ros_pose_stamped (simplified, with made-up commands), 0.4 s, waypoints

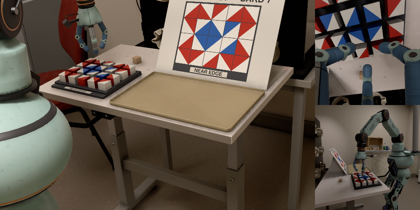R 523 239 832, 2 -1 -100, 69 73 1, 45, tips 0 -31 147, 26 15 147, -26 15 147. Base. Camera -538 -780 1312, 72 52 -45, 55 -83 -9
pose: {position: {x: 0.5227, y: 0.2392, z: 0.8323}, orientation: {x: 0.369, y: 0.929, z: -0.001, w: 0.012}}
gripper: {position: 0.0446}
thumb: {thumb_x: 0.0000, thumb_y: -0.0306, thumb_z: 0.1466}
index: {index_x: 0.0264, index_y: 0.0148, index_z: 0.1470}
middle: {middle_x: -0.0261, middle_y: 0.0148, middle_z: 0.1468}
base: {forward: 0.0000, left: 0.0000, turn_left: 0.000}

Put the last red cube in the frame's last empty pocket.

pose: {position: {x: 0.4566, y: 0.1167, z: 0.8746}, orientation: {x: 0.363, y: 0.932, z: -0.002, w: 0.007}}
gripper: {position: 0.0444}
index: {index_x: 0.0261, index_y: 0.0148, index_z: 0.1470}
middle: {middle_x: -0.0262, middle_y: 0.0150, middle_z: 0.1468}
base: {forward: -0.0002, left: 0.0001, turn_left: 0.000}
